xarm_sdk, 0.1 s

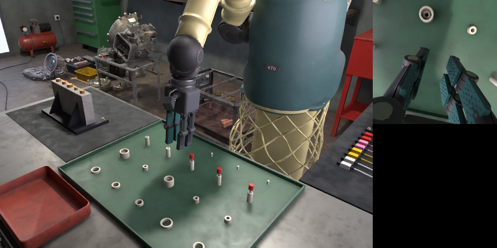R 742 -61 95, 9 -2 -100, -16 -99 1, 30. Camera 1322 344 522, -74 -48 -48, -55 84 0
arm.set_servo_cartesian([741.9, -60.7, 95.5, 179.6, -5.6, -9.2])
arm.set_gripper_position(226)

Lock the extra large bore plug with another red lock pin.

arm.set_servo_cartesian([746.2, -35.5, 90.3, 180.0, -1.5, -9.4])
